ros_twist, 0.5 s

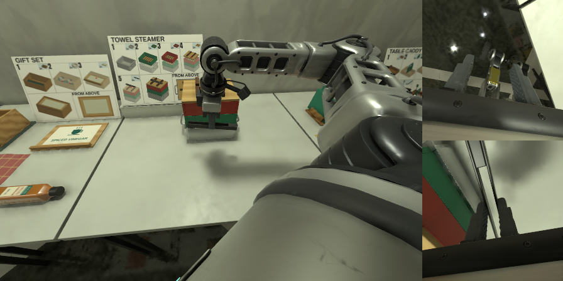R 387 -295 158, 9 -5 -99, -71 70 -10, 17. L 330 265 232, 0 0 -100, 23 -97 0, 55. Base. Head -40 46. Camera 102 -52 459, 53 -45 -72, -64 -77 0

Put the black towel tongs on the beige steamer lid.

right_twist: {linear: {x: 0.002, y: -0.004, z: 0.119}, angular: {x: 0.05, y: -0.04, z: -0.68}}
right_gripper: {position: 0.011}
left_twist: {linear: {x: 0.000, y: 0.000, z: 0.000}, angular: {x: 0.00, y: 0.00, z: 0.00}}
left_gripper: {position: 0.055}
cmd_vel: {linear: {x: 0.000, y: 0.000}, angular: {z: 0.000}}
head: {pan: 0.00, tilt: 0.00}
